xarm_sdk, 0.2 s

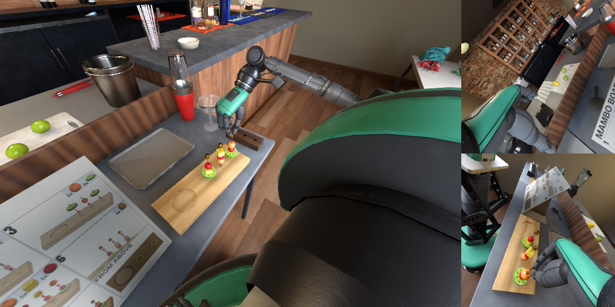R 382 -356 149, -7 0 -100, 12 99 -1, 0, tips 15 38 124, 17 55 126, 6 44 74, -10 41 66, -22 39 60. L 320 422 454, 35 10 -93, -91 28 -31, 96, tips 15 12 123, 21 -106 124, 4 -106 125, -13 -107 122, -28 -104 102. Base. Head -43 46. Camera 78 -55 508, 48 -47 -74, -68 -73 3
right.set_servo_cartesian([382.0, -355.7, 148.9, -179.2, -4.2, 172.8])
right.set_gripper_position(0)
right.move_thumb(15.3, 38.0, 124.5)
right.move_index(16.6, 54.8, 125.5)
right.move_middle(5.9, 43.6, 74.5)
right.move_ring(-9.9, 40.6, 66.2)
right.move_little(-21.6, 39.3, 59.8)
left.set_servo_cartesian([320.0, 422.4, 453.8, -161.8, 10.9, -103.4])
left.set_gripper_position(850)
left.move_thumb(15.1, 12.0, 123.1)
left.move_index(21.1, -105.7, 124.2)
left.move_middle(4.0, -106.2, 125.3)
left.move_ring(-12.5, -106.9, 121.5)
left.move_little(-28.1, -104.4, 102.2)
base.move(0.0, 0.0, 0.0)
head.move(-42.8, 45.7)

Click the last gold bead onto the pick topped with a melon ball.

right.set_servo_cartesian([382.0, -355.9, 147.6, -179.2, -4.2, 172.8])
right.move_thumb(15.4, 38.1, 124.5)
right.move_index(15.6, 55.8, 125.5)
right.move_middle(5.7, 43.7, 74.0)
right.move_ring(-10.0, 40.7, 66.2)
right.move_little(-21.1, 39.4, 59.5)
left.set_servo_cartesian([320.1, 422.3, 453.8, -161.8, 10.9, -103.4])
